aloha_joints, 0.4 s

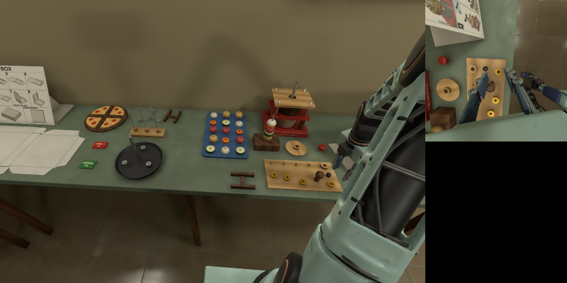R joints 31 34 -2 105 -10 33 47, 457 -312 110, 6 -18 -98, -95 -31 0, 45. Torso joints 449. Base. Head 4 46. Camera 0 141 706, 69 5 -72, 7 -100 0
[0.533, 0.590, -0.043, 1.827, -0.179, 0.584, 0.828, 0.33, 0.449, 0.000, 0.000, 0.000, 0.071, 0.804]

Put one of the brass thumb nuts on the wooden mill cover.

[0.522, 0.608, -0.057, 1.827, -0.175, 0.570, 0.855, 0.33, 0.449, 0.000, 0.000, 0.000, 0.071, 0.804]
